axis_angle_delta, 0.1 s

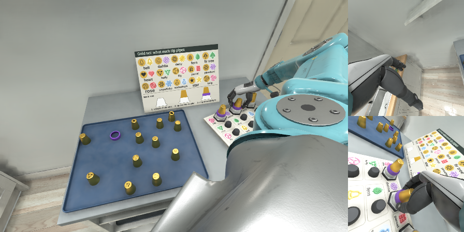R 212 -716 882, 0 0 -100, 96 28 0, 38, tips 15 20 124, 21 73 125, 4 73 125. L 521 226 1426, 0 0 -100, -100 0 0, 96, tips 15 12 123, 21 -106 124, 4 -106 125. Base. Head -52 46. Camera 104 -63 1405, 43 -55 -72, -79 -62 0

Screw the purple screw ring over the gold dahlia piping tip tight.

right position: 0.0 0.0 0.0; rotation: 0.00 0.00 -1.00 3.0; gripper: 2.3; thumb: 0.1 2.0 -0.4; index: -0.1 -1.4 -0.3; middle: 0.0 -0.9 -0.2
left position: 0.0 0.0 0.0
base: 0.0 0.0 0.0
